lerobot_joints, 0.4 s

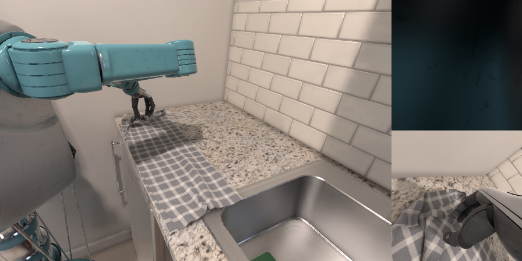R joints 97 37 -108 115 47 -81 105, 500 -160 957, 0 0 -100, 95 -31 0, 33, tips 15 23 124, 21 71 126, 4 71 125. L joints -15 27 -44 135 -5 -56 13, 250 45 818, 12 -11 -99, -76 63 -16, 10, tips 15 -34 124, 21 -59 125, 4 -60 125. Torso joints 335. Camera -243 -619 1324, 85 25 -46, 30 -95 5
{"right_j1.pos": 97.4, "right_j2.pos": 36.7, "right_j3.pos": -108.0, "right_j4.pos": 114.7, "right_j5.pos": 46.6, "right_j6.pos": -81.2, "right_j7.pos": 104.8, "right_grip.pos": 34, "right_thumb_x.pos": 15.4, "right_thumb_y.pos": 23.2, "right_thumb_z.pos": 124.4, "right_index_x.pos": 20.9, "right_index_y.pos": 70.7, "right_index_z.pos": 125.7, "right_middle_x.pos": 4.0, "right_middle_y.pos": 71.2, "right_middle_z.pos": 124.7, "left_j1.pos": -14.5, "left_j2.pos": 26.8, "left_j3.pos": -43.9, "left_j4.pos": 134.5, "left_j5.pos": -5.3, "left_j6.pos": -55.8, "left_j7.pos": 12.8, "left_grip.pos": 10, "left_thumb_x.pos": 15.1, "left_thumb_y.pos": -34.4, "left_thumb_z.pos": 124.2, "left_index_x.pos": 20.8, "left_index_y.pos": -58.9, "left_index_z.pos": 125.4, "left_middle_x.pos": 4.2, "left_middle_y.pos": -59.5, "left_middle_z.pos": 124.9, "t1.pos": 335.1}

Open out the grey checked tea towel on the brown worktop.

{"right_j1.pos": 95.8, "right_j2.pos": 36.6, "right_j3.pos": -108.6, "right_j4.pos": 114.4, "right_j5.pos": 44.8, "right_j6.pos": -80.6, "right_j7.pos": 105.6, "right_grip.pos": 35, "right_thumb_x.pos": 15.5, "right_thumb_y.pos": 22.8, "right_thumb_z.pos": 124.4, "right_index_x.pos": 20.9, "right_index_y.pos": 71.0, "right_index_z.pos": 125.8, "right_middle_x.pos": 4.0, "right_middle_y.pos": 71.1, "right_middle_z.pos": 124.7, "left_j1.pos": -14.5, "left_j2.pos": 26.8, "left_j3.pos": -43.9, "left_j4.pos": 134.5, "left_j5.pos": -5.3, "left_j6.pos": -55.8, "left_j7.pos": 12.8, "left_grip.pos": 10, "left_thumb_x.pos": 15.2, "left_thumb_y.pos": -34.5, "left_thumb_z.pos": 124.2, "left_index_x.pos": 21.0, "left_index_y.pos": -58.7, "left_index_z.pos": 125.2, "left_middle_x.pos": 4.3, "left_middle_y.pos": -59.7, "left_middle_z.pos": 125.0, "t1.pos": 335.1}
